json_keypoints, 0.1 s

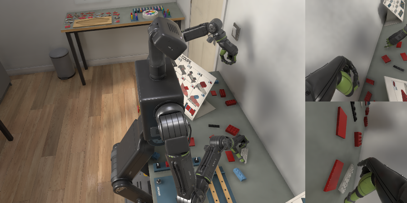R 441 -113 34, 63 -37 -68, 50 87 0, 72, tips 15 -13 123, 15 106 124, 7 43 74, -10 41 65, -21 40 59. L 445 270 324, 0 -1 -100, -77 64 -1, 0, tips 17 -42 106, 19 -51 108, 7 -45 63, -10 -42 57, -21 -42 52. Base. Camera -71 -759 1061, 6 73 -68, 99 -13 -5
{"right": {"points": [365.3, -68.6, 115.7, 418.4, -152.7, 34.3, 464.4, -72.6, 33.9], "thumb": [15.3, -12.7, 122.9], "index": [15.3, 106.1, 123.6], "middle": [6.6, 43.4, 74.0], "ring": [-10.0, 40.6, 65.3], "little": [-21.5, 39.6, 58.8]}, "left": {"points": [445.0, 270.5, 444.3, 437.6, 276.2, 324.2, 452.9, 263.3, 324.3], "thumb": [17.3, -42.0, 106.4], "index": [19.5, -50.9, 107.6], "middle": [6.8, -44.6, 63.3], "ring": [-9.7, -42.3, 57.0], "little": [-21.5, -41.5, 51.5]}, "base": [0.0, 0.0, 0.000]}

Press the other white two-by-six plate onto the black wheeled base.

{"right": {"points": [365.8, -68.5, 125.9, 418.8, -152.7, 44.4, 464.9, -72.5, 44.0], "thumb": [15.4, -12.7, 123.0], "index": [15.4, 106.8, 123.9], "middle": [6.6, 43.4, 74.1], "ring": [-10.0, 40.2, 65.6], "little": [-21.0, 39.7, 58.4]}, "left": {"points": [444.9, 270.5, 444.3, 437.5, 276.4, 324.2, 452.8, 263.5, 324.3], "thumb": [21.2, -62.0, 91.4], "index": [23.4, -32.0, 92.6], "middle": [6.8, -44.6, 63.2], "ring": [-9.8, -42.3, 57.0], "little": [-21.9, -41.5, 51.9]}, "base": [0.1, 0.0, 0.000]}
